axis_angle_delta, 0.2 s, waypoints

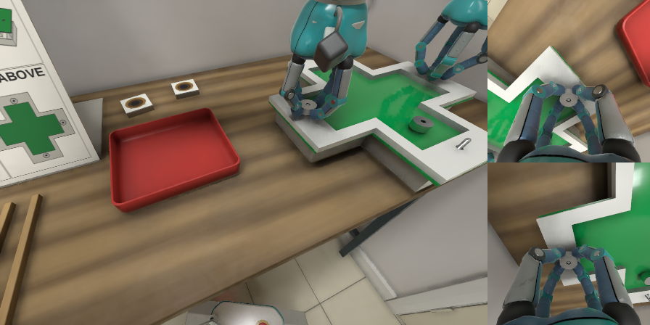R 554 -308 68, 0 0 -100, 50 87 0, 19, tips 0 -16 122, 16 0 122, 0 16 122, -16 0 122. L 420 -63 68, 1 0 -100, -56 83 0, 20, tips 0 16 123, 17 0 122, 0 -17 122, -16 0 122. Base. Head 5 49. Camera 154 7 241, 65 6 -76, 9 -100 0

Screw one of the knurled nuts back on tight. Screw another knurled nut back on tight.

right position: 0.0 0.0 0.1; rotation: 0.08 0.02 -1.00 6.0; gripper: 0.4; thumb: 0.0 1.2 -0.6; index: -1.7 0.0 -0.9; middle: 0.0 -1.7 -0.9; ring: 1.8 0.0 -1.0
left position: -0.1 0.0 0.2; rotation: 0.00 0.01 -1.00 6.5; gripper: 0.5; thumb: 0.0 -1.4 -0.7; index: -1.6 0.0 -0.9; middle: 0.0 1.7 -0.9; ring: 1.7 0.0 -1.0
base: 0.0 0.0 0.0
